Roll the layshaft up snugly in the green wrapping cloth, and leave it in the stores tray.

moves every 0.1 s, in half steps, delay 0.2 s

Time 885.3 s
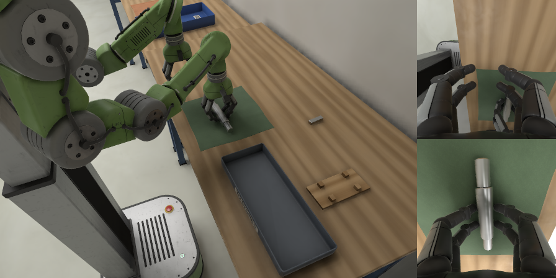C547 R496656426497600503406498466029t518476647i518521646m482522647r482477647e454597362 L464633454499600501594501535040t518528647i518472646m482472646r482528646e399603429

Ri500502500
hold
Ri500501500
hold
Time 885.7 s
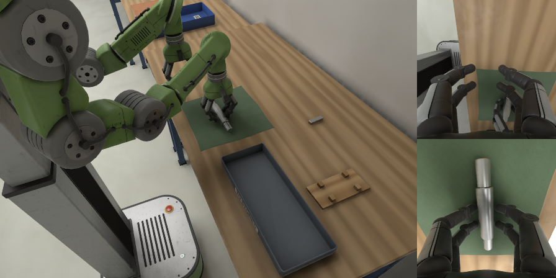C547 R496656426497600503406498466032t518475647i518523646m482524647r482476647e454597362 L464633454499600501594501535040t518528647i518472646m482472646r482528646e399603429

hold
hold
hold
hold
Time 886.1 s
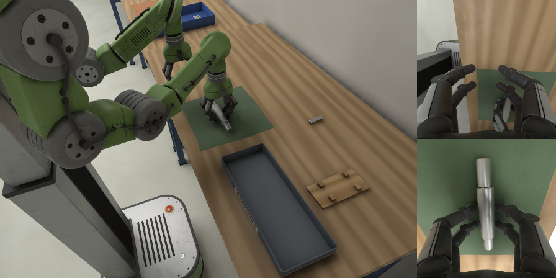C547 R496656426497600503406498466033t518475647i518524646m482524647r482476647e454597362 L464633454499600501594501535040t518528647i518472646m482472646r482528646e399603429

hold
hold
R499492498t500498500i500502500m500502500r500498500 L499498496
R497484497t500497500i500504500m500504500r500496500 L500500494
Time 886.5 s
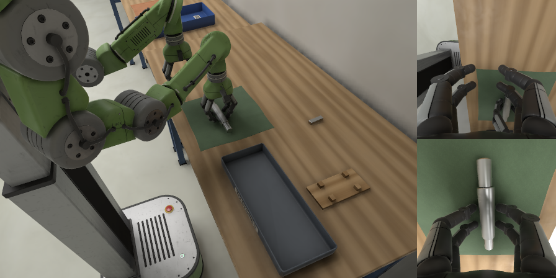C547 R496656426497600503406498466033t518475647i518524646m482524647r482476647e454597362 L464633454499600501594501535040t518528647i518472646m482472646r482528646e399603429

R497472497t500497500r500497500 L503502491e498498501
R499464498e500492500 L506504486e498498501
R499464498e504488505 L507508483e498502501
R498470492e503494501 L509510481499502498500e498504501
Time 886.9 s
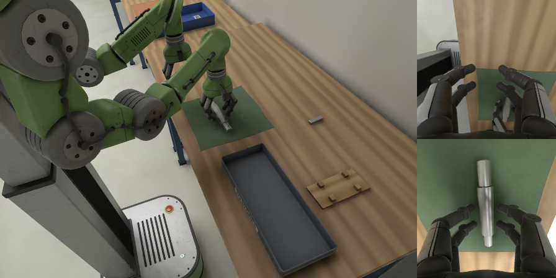C547 R495652426497600503406498466039t518472647i518528646m482528647r482473647e454595362 L465634453499600501594501535040t518528647i518472646m482472646r482528646e399602429

R492474482498500501500 L509510481
R487480466 L506512479
R484486455 L504510480
R481492447e487502479 L505510482e498502501
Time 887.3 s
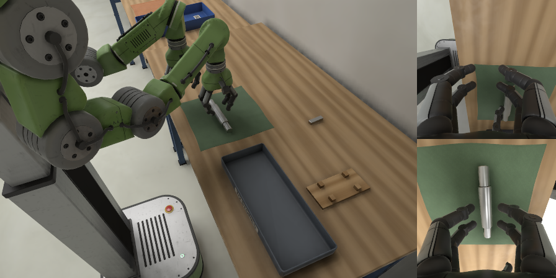C547 R495646424497600502406498466040t518472647i518528646m482528647r482472647e454594361 L467636449499600500594500535040t518528647i518472646m482472646r482528646e399603429

R479498448 L505512484e498500501
R482500449 L506514486e498502501
R484502449 L504514486
R484504449 L503512489
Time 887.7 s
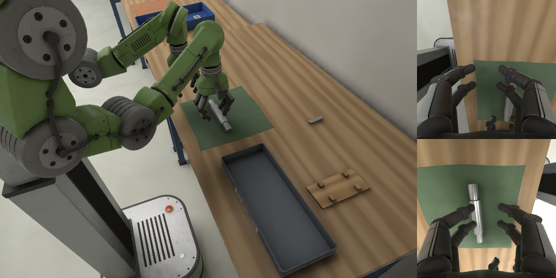C547 R491644414497600502406498466040t518472647i518528646m482528647r482472647e449595353 L468638446500600500594500535040t518528647i518472646m482472646r482528646e399604430

R484506449 L503514489
R485508452 L503516489
R488510462 L503518489
R489514472 L501518491
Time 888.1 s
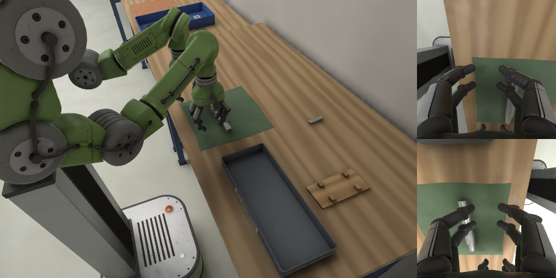C547 R488645404497600503406498466040t518472647i518528646m482528647r482472647e443596344 L469642443500600500594500535040t518528647i518472646m482472646r482528646e398606430

R491522480 L500516494
R496530487 L500516494
R498526492 L501512496
R499518496 L499506498
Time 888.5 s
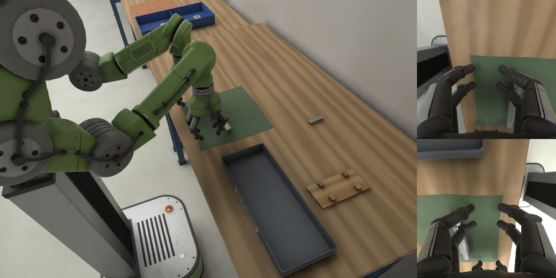C547 R486648397497600502406498466040t518472647i518528646m482528647r482472647e439597339 L470646442500600500594500535040t518528647i518472646m482472646r482528646e398608430

hold
hold
hold
R498502501 L499502498
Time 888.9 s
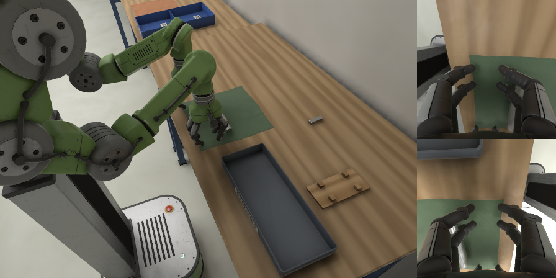C547 R486652396497600502406498466040t518472647i518528646m482528647r482472647e438599339 L470647441500600500594500535040t518528647i518472646m482472646r482528646e398608430

R499506503 L500504500
R499508503 L501508502502500499500
R499510503 L501510502
R499510503 L501510502
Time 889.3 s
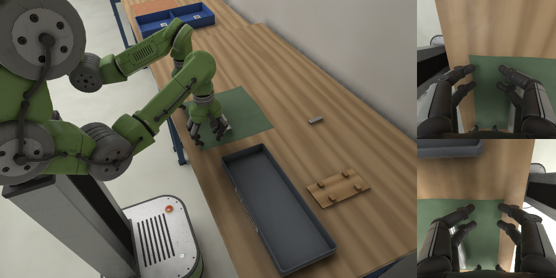C547 R486653397497600502406498466040t518472647i518528646m482528647r482472647e438599339 L470648441500600501594500535040t518528647i518472646m482472646r482528646e398609430

R499510503 L501508502
R501510502 L501510502
R501510502 L500510500
R501508502 L500508500
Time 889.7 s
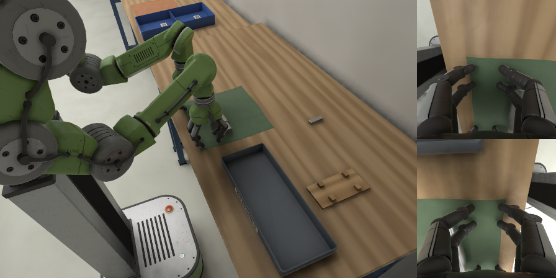C547 R486656397497600502406498466040t518472647i518528646m482528647r482472647e439600339 L470650442500600501594500535040t518528647i518472646m482472646r482528646e398609430

R500508500 L500506500
Rr500499500
R500508500500500500500 L500506500
Li500500501m500500501
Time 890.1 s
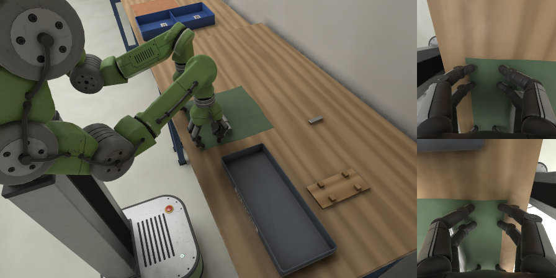C547 R486656398497600502406498466040t518472647i518528646m482528646r482473647e439600340 L470651442500600501594500534040t518528647i518472646m482472646r482528646e398610430

hold
Rt500503500i500498501m500498500r500502500 Lt500497500i500502501m500502501r500498500
R504506501t500505500i500496500m500495500r500504500 L505506503t500495500i500504500m500504500r500496500
R507504502 L508504504i500505500m500505500r500496500
R507504502t500506498i500491498m500492498r500509498 L508504504t500488497i500519495m500518495r500482495
Rt500518494i500475491m500476491r500525491 Lt500477490i500534485m500534485r500467485
Rt500523490i500468486m500468486r500532485 Lt500476489i500533484m500533484r500467484
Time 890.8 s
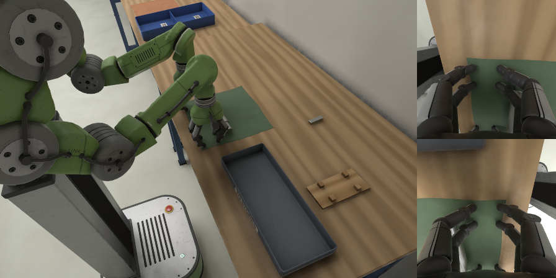C547 R487656398497600502406498466033t518476647i518525646m482525646r482476646e439601340 L471651442500600501594500535034t518524647i518474646m482475646r482525646e399610430

Rt500514495i500481493m500481493r500519492 Lt500489496i500514495m500514495r500486495
Rt500485506i500518508m500516507r500483507 Lt500496501i500503501m500506500r500494500
Rm500517507r500482507 Lt500499501i500500502m500502501r500498501
Rt500487504 L497498499t500500501i500498502m500501501r500499501
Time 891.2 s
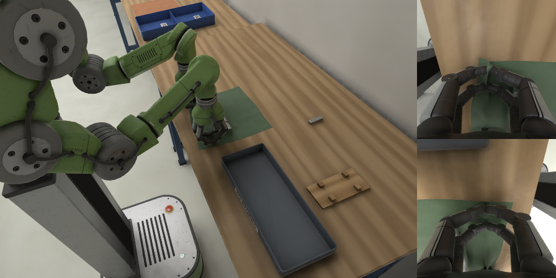C547 R488657398497600502406498466000t518493641i518504639m482506640r482495640e440601340 L472652443500600501594500535000t518510642i518495640m482492641r482507641e399610430

R499502498t500498501i500503501m500502501r500498501 Lt500500501i500498502m500499501r500501501
R502504499t500504499i500495499m500495499r500506499 L503500501t500502501i500497502m500498501r500502501
R507502502t500511497i500485495m500485495r500516495 L507500502t500504502i500493503m500494502r500506502
Rt500516494i500477490m500477490r500523490 L507500502t500507502i500491503m500491503r500509503
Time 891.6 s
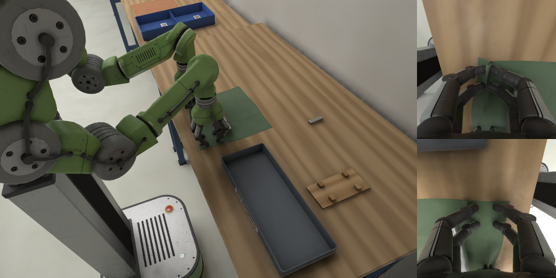C547 R488657398497600502406498466023t518480646i518519646m482519646r482480646e440601340 L472652442500600501594500535002t518510644i518493643m482492643r482508643e399610430

Ri500482492m500482492r500518492 Lt500507502i500492502
Rt500505499i500493499m500494499r500506499 Lt500506502i500493502m500495502
Rt500501500i500498501m500499501r500501501 Lt500504501i500494501m500496501r500504501
Rt500500501i500500502m500501502r500499502 Lt500504501i500495501m500496501
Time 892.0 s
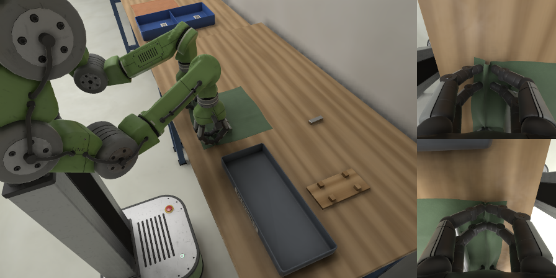C547 R489657399497600502406498466000t518490643i518506642m482505641r482494642e440601341 L473651443500600501594499535016t518516646i518485646m482485646r482516646e401610430

Ri500502501m500501501r500499501 Li500496501m500496501r500503501
R500500500t500500501i500502501m500502501r500498501 Lm500496501
Ri500503501m500502501r500498501
Rt500499501r500498501 L497504499501500502500t500501500
Rt500498501i500502501m500502501r500498501 Lt500500501i500498501
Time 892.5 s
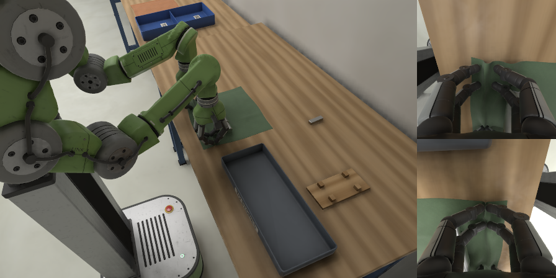C547 R489657399497600502406498466001t518490645i518507644m482508644r482492644e440601341 L473651443500600501594499535022t518520647i518481646m482482646r482518647e401610430

Rt500499501m500501501r500499501 Lt500499500m500498501r500500501
Rt500508497i500488495m500488495r500512495 L498504501t500494499i500504500m500504500r500495500
R499502498t500519490i500472484m500472484r500528484 L500506500t500494499i500505500m500505500
Rt500528482i500461471m500462471r500538471 L500506500t500494500i500505500m500505500r500495500
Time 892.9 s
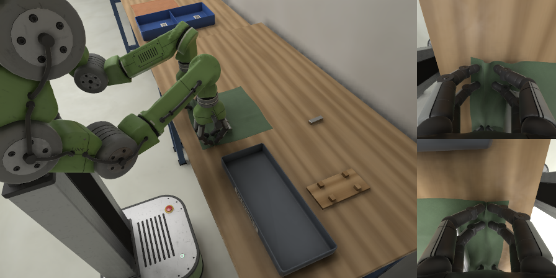C547 R489657399497600502406498466000t518491645i518507644m482507644r482493644e440601341 L473651443500600502594500535021t518518647i518481647m482482647r482517647e401610430

R497502499t500528482i500461471m500464472r500536472 L500506500t500496500i500505500m500505500r500495500
Rm500464472 Lt500496500i500504500m500504500r500496500
Rt501529481i500462470r500536472 Lt500495500i500504500m500504500r500496500
Rt500524484i500465473m500463472r500537472 Li500504500m500504500r500496500
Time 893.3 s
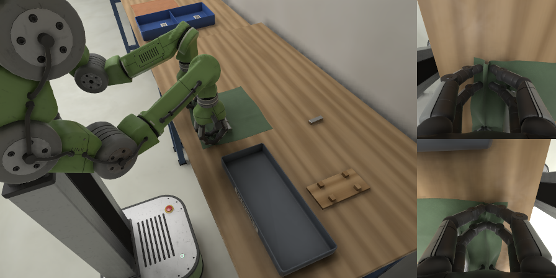C547 R488657398497600502406498466000t518496643i518503643m482505643r482495643e440601341 L474651443500600502594500535009t518512646i518487646m482487646r482511646e401610430

Ri500465472 Lt500496500i500504500m500504500r500496500
Lt500495500i500504500m500504500r500496500
Rt501525483i500464472 Li500505500m500504500r500496500
Lt500499500m500505500r500495500
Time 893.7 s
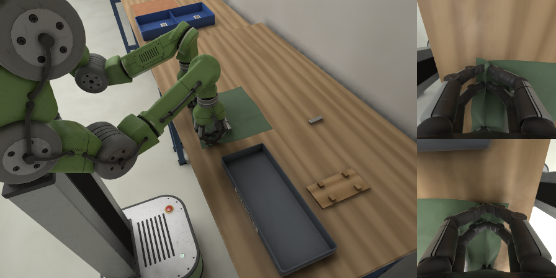C547 R488657399497600503406498466000t518495643i518503643m482505643r482495643e440601341 L474651443500600502594500535001t518508647i518490647m482491646r482507646e402610430

Lt500500499i500501499r500494499
Lt500492497i500509496m500509496r500491496
R502498499 L496504499t500479489i500526485m500527484r500473484
R503492501 L494496500t500469480i500540471m500541470r500460469
R503486501 L496490499t500466476i500545465m500545464r500455463
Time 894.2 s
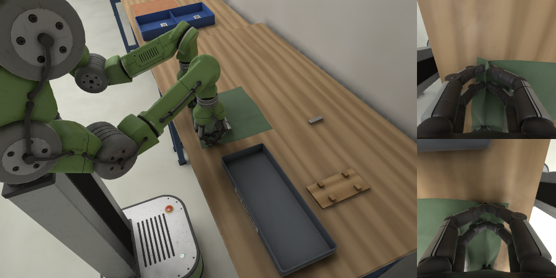C547 R488657399497600503406498466000t519495644i518504644m482505643r482495643e440601341 L474651443500600501594499535000t518507647i518491647m482492647r482507647e402610430

R503480501 L500484500m500544464
R504480501 L502482499
R504480501t500526483 L504482501r500456464
R506482500t500494503i500504503m500505503r500495503 L507484502
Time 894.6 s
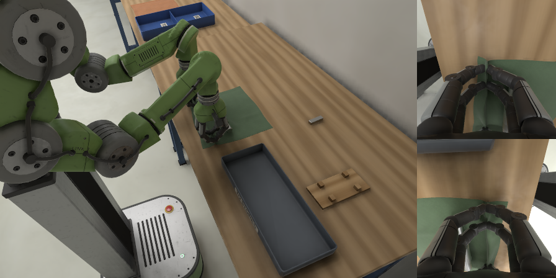C547 R489654399497600502406498466000t519495644i518504644m482504643r482495643e441599342 L474649443500600502594500535000t518505647i518492646m482492647r482506647e402609431

R506486500t500498503i500500503m500501503r500499503 L509484501
R507488502t500500502 L507486502
R505490503t500504501i500497501m500497501r500503501 L505488503
R503492503t500505500i500495500m500495500r500505500 L503492501
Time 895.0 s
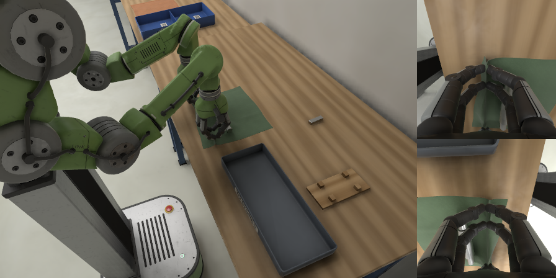C547 R491651399497600502406498466000t519491646i518505646m482507646r482493646e442598343 L475646443499600502594500535000t518505646i518491646m482492647r482506646e404608431

Rt500511495i500485492m500486493r500514493
Rt500517491i500478487m500477488r500523488
Rt500522488i500471481m500471482r500530482
Rt500532478i500458466m500458466r500542466
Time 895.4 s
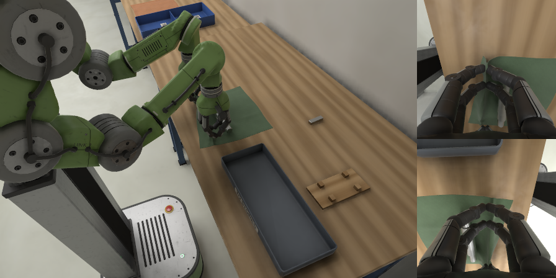C547 R492649400497600502406498466000t519493648i518505648m482506647r482494647e443598344 L476644444499600501594500535000t518505646i518491646m482493646r482506647e405607431

Rt500530480i500460469m500460469r500540469 Lm500544465
Rt500527482i500462471m500462472r500538472
Rt500529481i500460469m500460470r500539470
Rt500529480i500460468m500460469r500540469
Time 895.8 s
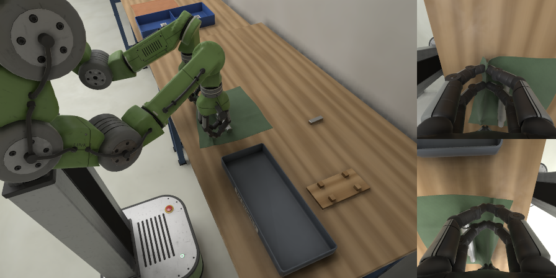C547 R492649400497600502406498466000t519495646i518505647m482505646r482495646e443598344 L476644444499600501594500535000t518504646i518491647m482493646r482506647e405607431

hold
hold
Rt500530480i500459467m500459468r500541468
Rt500530479i500458466m500459467r500542467
